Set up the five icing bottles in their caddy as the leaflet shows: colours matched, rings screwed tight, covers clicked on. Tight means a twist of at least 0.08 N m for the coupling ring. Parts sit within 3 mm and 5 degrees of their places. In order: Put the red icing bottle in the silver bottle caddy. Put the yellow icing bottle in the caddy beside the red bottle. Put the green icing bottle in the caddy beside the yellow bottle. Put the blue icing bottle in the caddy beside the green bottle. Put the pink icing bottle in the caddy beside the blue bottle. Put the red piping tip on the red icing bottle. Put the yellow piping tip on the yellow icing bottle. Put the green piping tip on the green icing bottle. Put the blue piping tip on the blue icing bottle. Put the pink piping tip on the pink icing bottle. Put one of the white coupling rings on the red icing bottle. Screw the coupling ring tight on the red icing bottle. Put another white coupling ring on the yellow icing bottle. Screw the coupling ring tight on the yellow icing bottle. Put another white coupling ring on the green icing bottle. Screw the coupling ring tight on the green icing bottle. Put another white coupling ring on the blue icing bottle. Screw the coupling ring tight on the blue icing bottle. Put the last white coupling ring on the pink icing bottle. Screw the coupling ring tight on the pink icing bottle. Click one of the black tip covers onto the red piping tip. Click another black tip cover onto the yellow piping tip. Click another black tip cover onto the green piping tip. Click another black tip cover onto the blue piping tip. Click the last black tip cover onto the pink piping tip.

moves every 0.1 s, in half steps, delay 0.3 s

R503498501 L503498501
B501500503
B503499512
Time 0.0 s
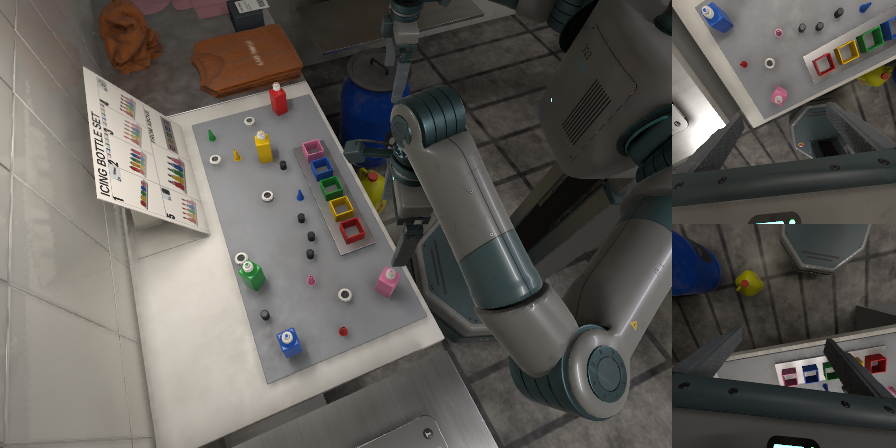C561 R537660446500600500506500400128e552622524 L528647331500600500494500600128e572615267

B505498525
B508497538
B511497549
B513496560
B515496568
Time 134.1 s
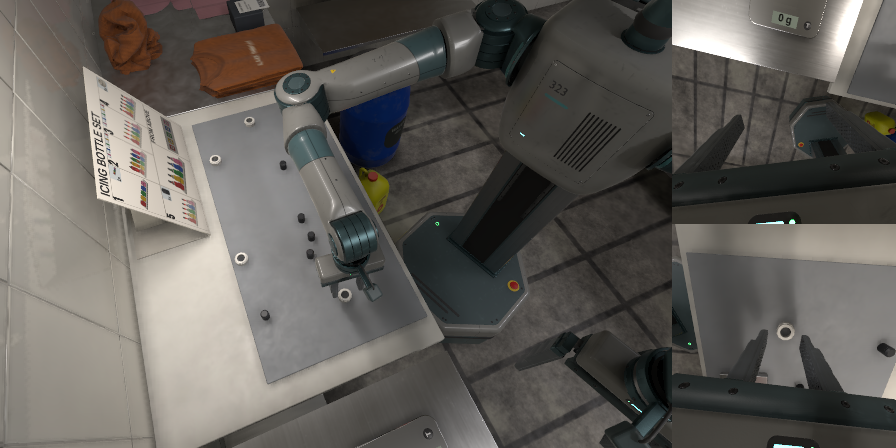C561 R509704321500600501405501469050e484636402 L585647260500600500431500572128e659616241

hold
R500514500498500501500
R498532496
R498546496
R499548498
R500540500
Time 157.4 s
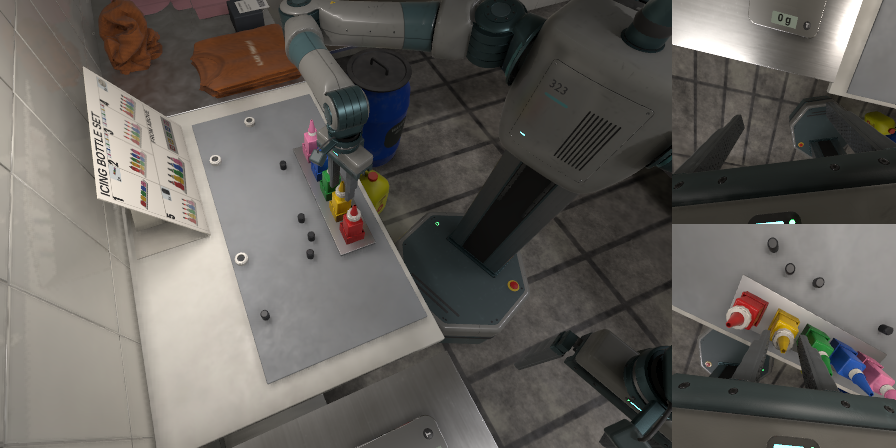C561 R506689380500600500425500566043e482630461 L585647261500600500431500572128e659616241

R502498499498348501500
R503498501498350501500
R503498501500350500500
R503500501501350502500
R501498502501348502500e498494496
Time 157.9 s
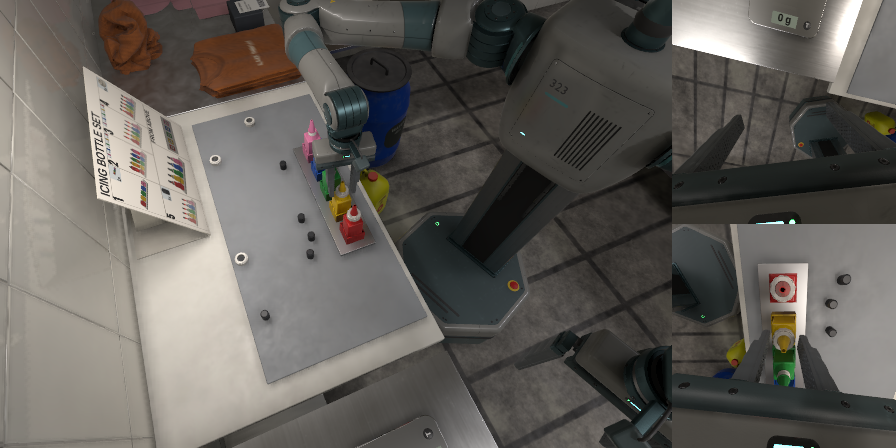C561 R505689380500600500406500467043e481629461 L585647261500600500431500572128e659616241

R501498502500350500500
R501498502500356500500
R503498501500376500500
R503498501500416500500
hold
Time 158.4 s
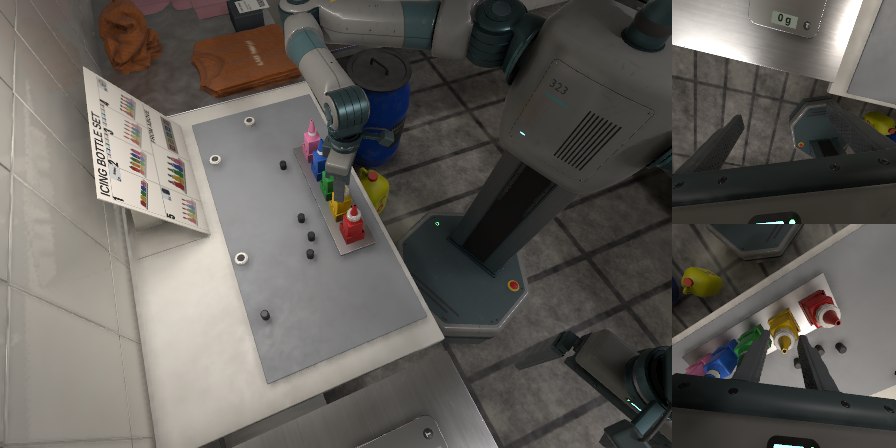C561 R506689380500600500483500401043e481628461 L585647260500600500431500572128e659616241

hold
hold
hold
R501498502500510500480
R501498502500522500500
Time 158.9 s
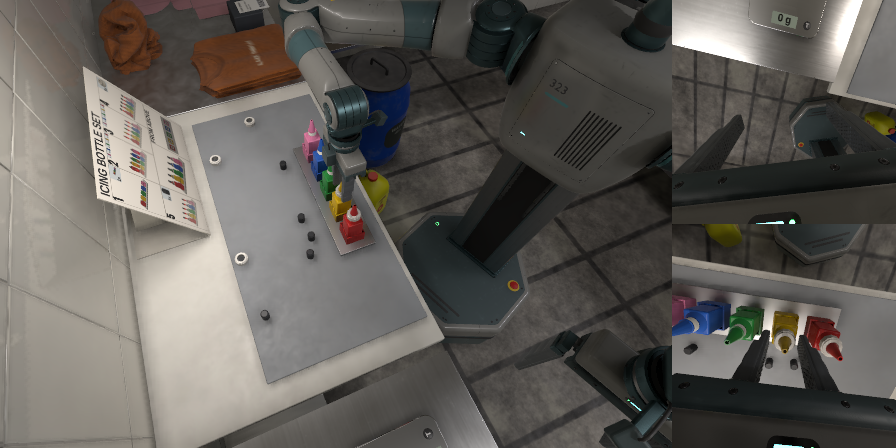C561 R506689380500600500539500408043e481628461 L585647261500600500431500572128e659616241

R501500502500550500500
R501500502500578500500e499498498
R501500502500610500500
R503500501500630500500
R503500501500644500500
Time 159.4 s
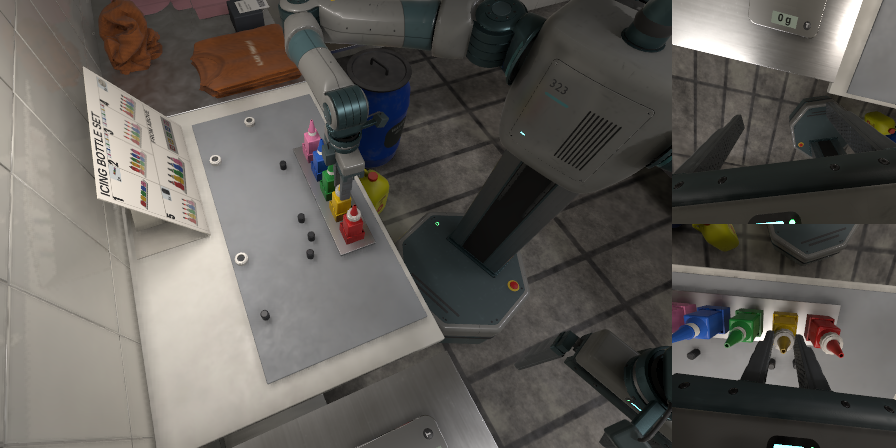C561 R506689380500600500529500404031e482628461 L585647261500600500431500572128e659616241

R503500501500648500500
R501500502500650500500e500502496
R501500502500650500500
R501500502500652500500
R501500502500652500500
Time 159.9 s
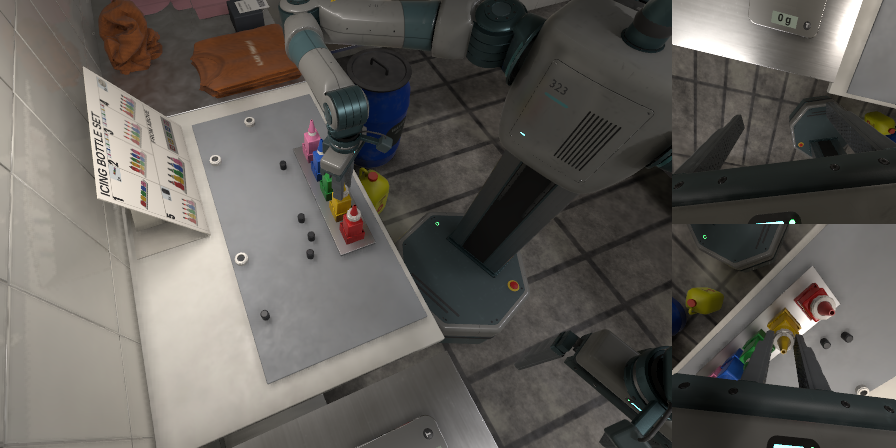C561 R506689380500600500445500417031e482629461 L585647261500600500431500572128e659616241

R501500502501652502500
R501500502501650502500e498500492
R501500502501650502500
R501498502500650500500
R501498502500646500500
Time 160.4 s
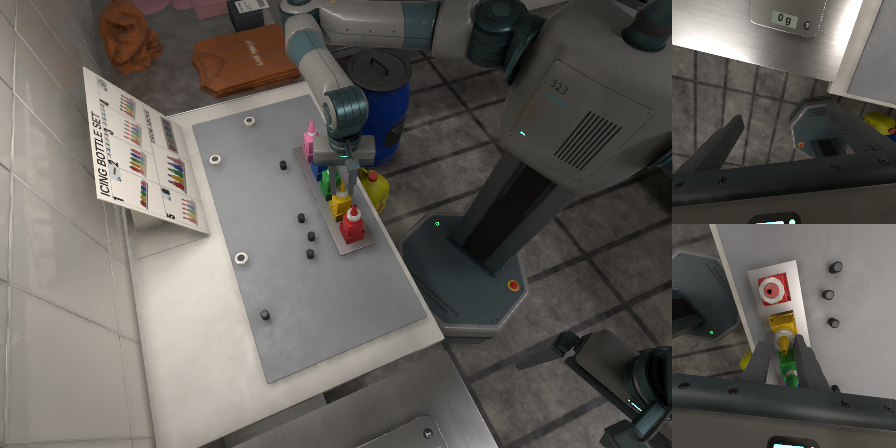C561 R506689380501600499400501508031e482630461 L585647261500600500431500572128e659616241

R501498502500634500500
R501498502501624502500
R501500502503616501500e497502495
R501500502502608499500
R501500502500594500500
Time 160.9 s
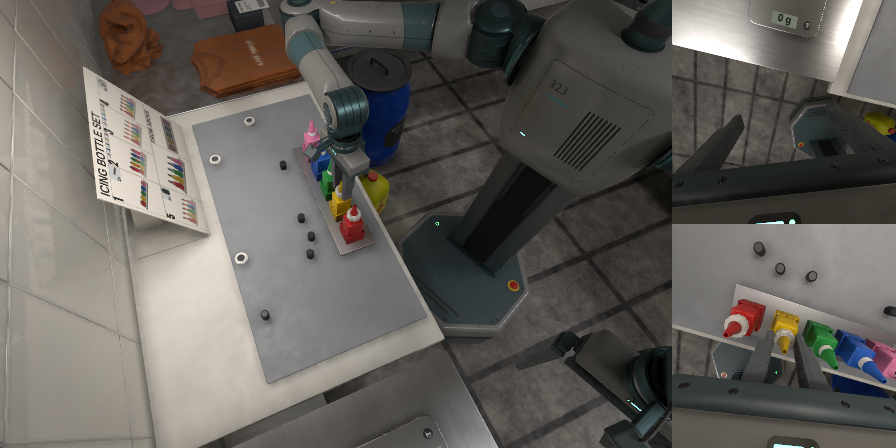C561 R506689380501600499455501589031e482630461 L585647260500600500431500572128e659616241

R501498502500570500500
R501498502500544500500
hold
hold
hold
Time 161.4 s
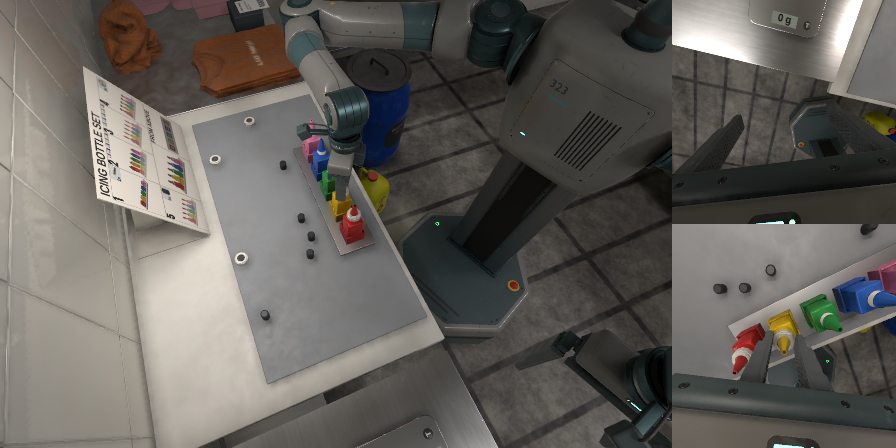C561 R506689380500600499523501597032e482631461 L585647260500600500431500572128e659616241

hold
R501498502500502500518
hold
hold
hold
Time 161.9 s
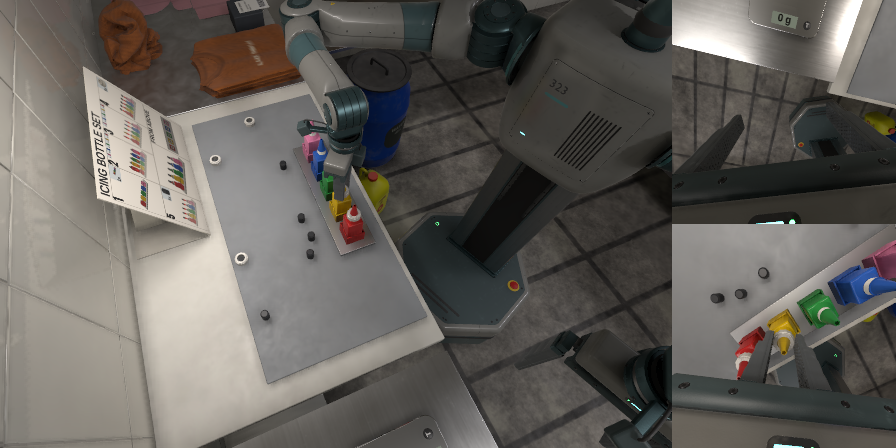C561 R506689380500600500532500595032e482631461 L585647261500600500431500572128e659616241

R503488501
R504468503501498502500
R503438501501496502500
R500410500500494500500
R482400491500484500500
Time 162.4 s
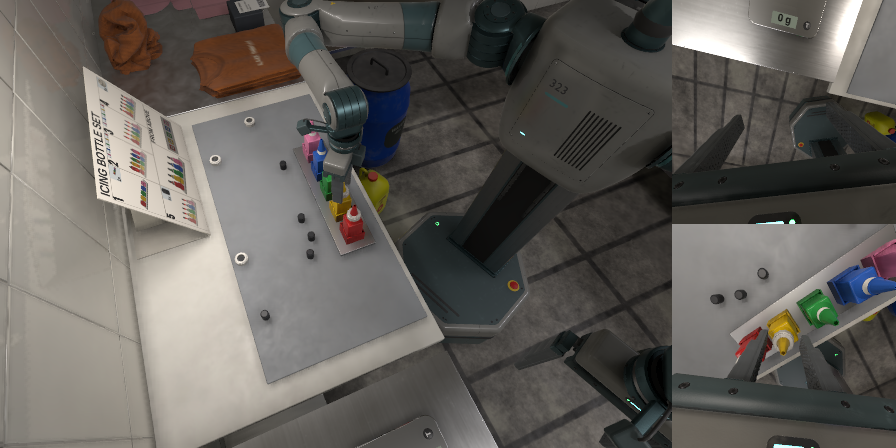C561 R505689380500600500533500594050e482631461 L585647261500600500431500572128e659616241

R455414475500460500500
R428446461500434500500e491474462
R410482450500408500500
R403508444500394500500
R404524446501386502500
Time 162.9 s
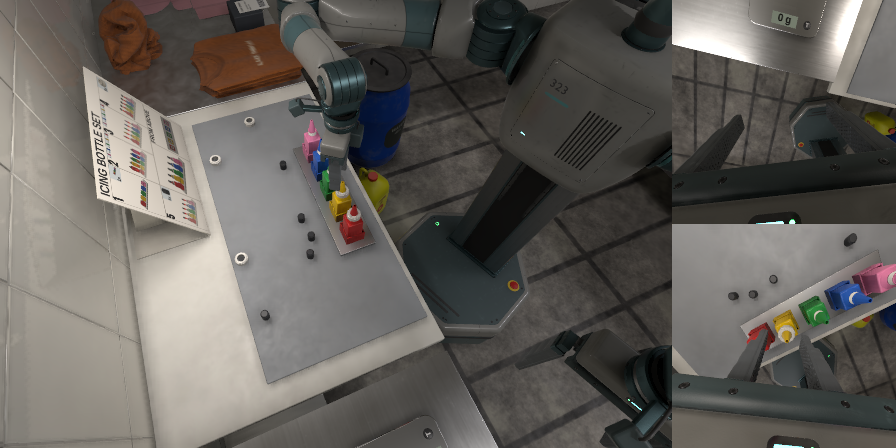C561 R501672378500600500520500598050e480624459 L585647261500600500431500572128e659616241

R407534449499384503500
R411540451499382503500
R413546452497382504500
R413548452499382503500
R413552452499382503500
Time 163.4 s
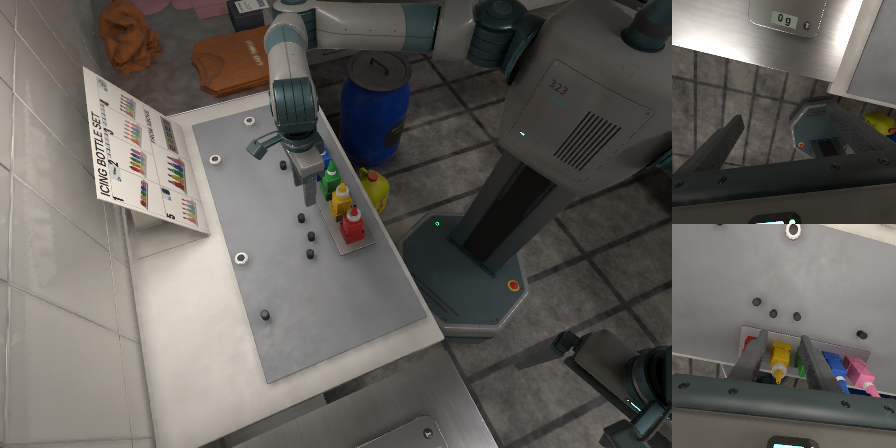C561 R482675367501600500448500585050e479625450 L585647261500600500431500572128e659616241

R413556451499382503500
R410562450499384503500
R410568450499386503500
R405576448497390504500
R404582446496396502500
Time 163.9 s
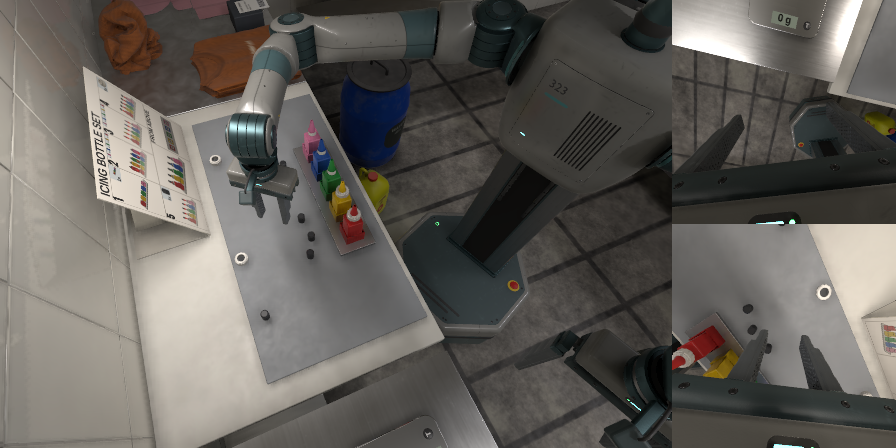C561 R464685357501600501402501519050e478629441 L585647261500600500431500572128e659616241

R417580455499418503500
R437570465499442503500
R463548482500468504500
hold
R495508498
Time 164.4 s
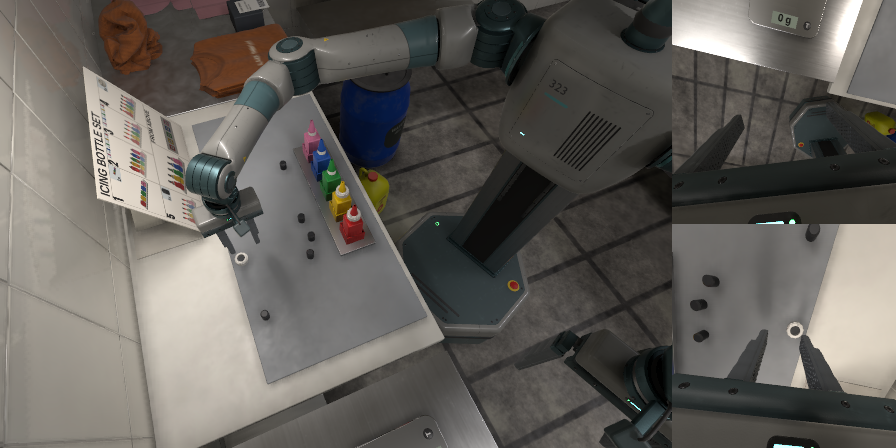C561 R446700346502600500413502451050e479633426 L585647260500600500431500572128e659616241

hold
hold
hold
R503516501
R504534500
R504548500
